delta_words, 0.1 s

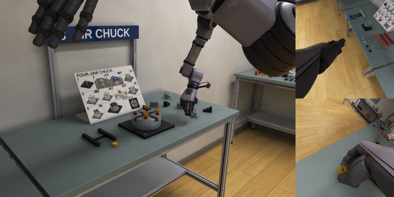R 242 503 1336, 0 100 1, -50 1 -87, 20, tips 15 28 124, 22 65 125, 5 62 125, -11 40 61, -27 38 56. L -107 8 480, -6 87 50, 64 -35 69, 29, tips 55 -104 74, 30 -143 97, 5 -154 102, -20 -144 98, -44 -119 89. Base. Camera 1410, 0 30 95, 100 -1 0

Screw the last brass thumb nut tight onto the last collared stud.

R left 40 up 35 near 9 ccw 11 close 15t501516495i499493498m500492497r500500498l500500499 L right 0 close 1t500500500i500500501m500500500r500500500l500497496 B500500500
